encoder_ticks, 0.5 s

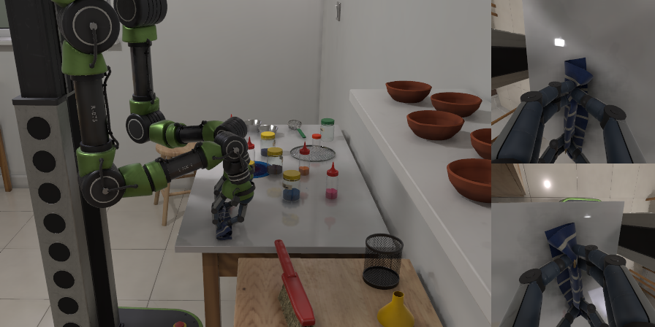R joints -29 -8 110 -6 -88 -156, 343 -64 28, -40 -3 -91, -91 -7 41, 0, tips 0 -6 144, 12 7 146, -12 8 146. L joints -30 -9 111 -9 -90 -146, 334 56 28, -41 -3 -91, 91 8 -41, 0, tips 0 6 144, 12 -7 146, -12 -7 146. Torso joints 618. Base. Camera 507 -1347 728, -7 93 -37, 100 7 -1
1719,1958,3305,1974,1050,271,0,0,-6,144,12,7,146,-12,8,146,1703,1950,3314,1943,1029,389,0,0,6,144,12,-7,146,-12,-7,146,618,0,0,2048

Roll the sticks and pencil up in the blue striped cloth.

1711,1949,3318,1956,1076,279,18,0,-21,146,12,19,146,-12,20,147,1693,1939,3328,1921,1054,398,17,0,21,146,12,-19,147,-12,-20,147,618,0,0,2048
